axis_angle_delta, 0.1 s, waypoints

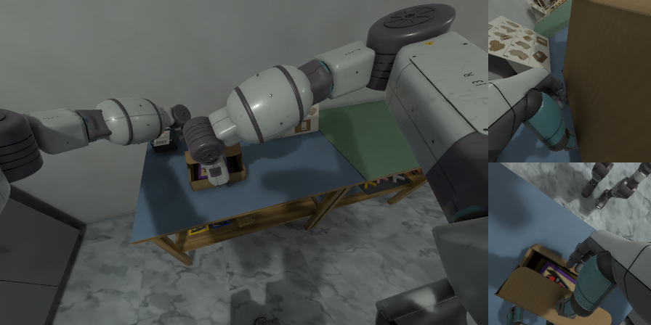R 612 -12 167, 81 2 -59, -59 -3 -81, 68, tips 21 9 152, 30 97 155, 6 98 155. L 805 -1 51, -1 0 -100, -14 99 1, 60, tips 23 -17 153, 30 -98 154, 6 -98 154. Base. Head -13 48. Camera 190 -18 644, 65 -15 -75, -23 -97 0

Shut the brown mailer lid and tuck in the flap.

right position: 0.0 0.0 3.0; rotation: -0.05 1.00 -0.03 14.6; gripper: 6.2; thumb: 0.1 0.6 0.1; index: 0.0 0.0 0.0; middle: 0.0 -0.1 0.0
left position: -0.1 0.0 -0.1; rotation: -0.08 -0.42 0.90 0.3; gripper: 5.9; thumb: 0.1 -0.1 0.1; index: 0.0 0.0 0.0; middle: 0.0 0.0 0.0
base: 0.0 0.0 0.0
head: 0.1 -0.1
